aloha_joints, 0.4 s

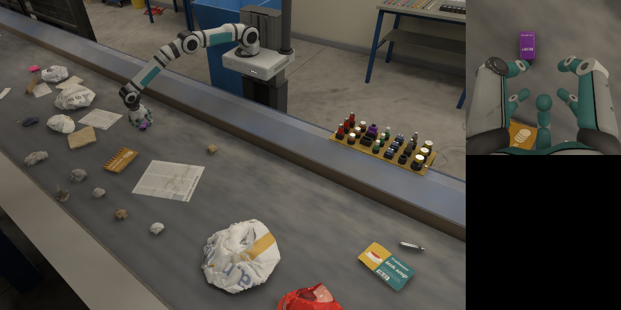R joints 18 74 45 -16 71 -87, 687 -275 88, -24 -19 -95, 23 94 -25, 55, tips 0 -51 147, 48 -15 146, 20 28 146, 13 -17 93, -33 -10 147. Torso joints 796. Base. Camera 1487 1189 1189, -53 -52 -66, -64 76 -8
[0.323, 1.290, 0.794, -0.272, 1.240, -1.515, 0.35, 0.000, -0.051, 0.147, 0.048, -0.015, 0.146, 0.020, 0.028, 0.146, 0.013, -0.017, 0.093, -0.033, -0.010, 0.147, 0.796, 0.000, 0.000, 0.000]

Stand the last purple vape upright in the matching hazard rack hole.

[0.316, 1.283, 0.806, -0.275, 1.237, -1.506, 0.35, 0.000, -0.051, 0.147, 0.048, -0.016, 0.146, 0.020, 0.028, 0.146, 0.013, -0.017, 0.094, -0.033, -0.011, 0.147, 0.796, -0.002, -0.060, 0.000]
